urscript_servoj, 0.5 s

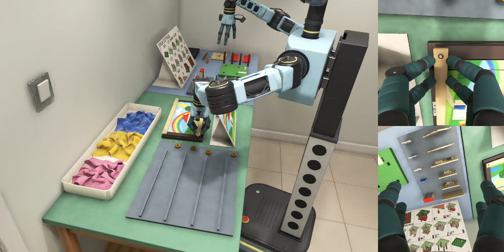R joints 91 48 -66 91 -89 115 133, 495 -253 321, 0 0 -100, 0 100 0, 112, tips 19 -66 131, 19 66 131, -19 66 131, -19 -66 131. L joints 81 63 -104 116 -104 72 76, 401 240 45, 0 -1 -100, 94 34 0, 13, tips 19 14 130, 19 -15 131, -19 -15 131, -19 15 131. Torso joints 709. Base. Camera -69 1231 798, 39 -74 -56, -88 -48 2
servoj([1.5929, 0.8333, -1.1501, 1.5839, -1.5488, 2.0073, 2.3299]) # right
rq_move(0) # right
set_thumb([0.019, -0.066, 0.131]) # right
set_index([0.019, 0.066, 0.131]) # right
set_middle([-0.019, 0.066, 0.131]) # right
set_ring([-0.019, -0.066, 0.131]) # right
servoj([1.4088, 1.0924, -1.8142, 2.0322, -1.8154, 1.2541, 1.3319]) # left
rq_move(225) # left
set_thumb([0.019, 0.014, 0.130]) # left
set_index([0.019, -0.015, 0.131]) # left
set_middle([-0.019, -0.015, 0.131]) # left
set_ring([-0.019, 0.015, 0.131]) # left
set_torso([0.709])
set_base([0.000, 0.000, 0.0000])

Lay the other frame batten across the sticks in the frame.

servoj([1.4061, 1.0920, -1.8146, 2.0286, -1.8168, 1.2505, 1.3300]) # left
rq_move(206) # left
set_thumb([0.019, 0.019, 0.130]) # left
set_index([0.019, -0.020, 0.131]) # left
set_middle([-0.019, -0.020, 0.131]) # left
set_ring([-0.019, 0.020, 0.131]) # left
set_base([0.000, 0.000, -0.0001])
